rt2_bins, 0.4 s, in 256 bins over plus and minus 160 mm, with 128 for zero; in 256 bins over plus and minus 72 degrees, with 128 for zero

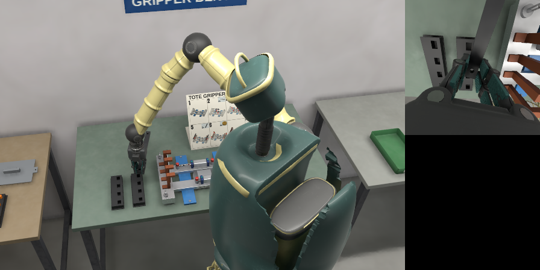R 694 47 115, 1 -1 -100, -73 -68 0, 24. Base. Camera -453 759 1568, 52 -51 -68, -69 -72 2

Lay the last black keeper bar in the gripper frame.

0 49 142 130 128 128 148 223 128 128 128
